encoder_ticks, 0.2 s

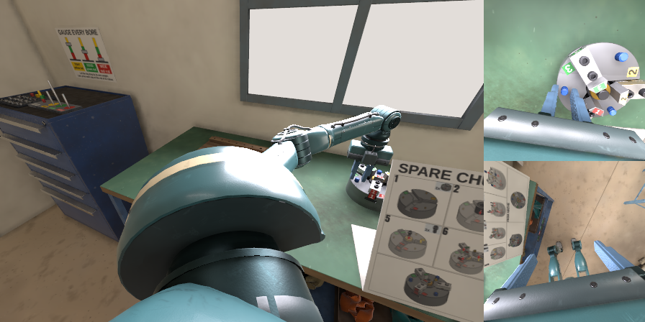R joints 107 18 -73 76 -79 115 -117, 475 -74 333, 0 0 -100, 0 -100 0, 110. L joints 66 53 -48 52 65 -99 47, 529 526 77, -1 0 -100, 82 -57 0, 24. Torso joints 361. Base. Head 80 34. Camera 45 87 488, 15 82 -56, 98 -18 0
3264,2251,1222,2914,1154,3359,721,110,2804,2651,1499,2645,2787,923,2588,24,361,0,0,2048,2954,2432

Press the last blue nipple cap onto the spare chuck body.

3264,2252,1223,2915,1154,3359,721,110,2832,2657,1506,2658,2785,882,2601,24,361,0,0,2048,2954,2432
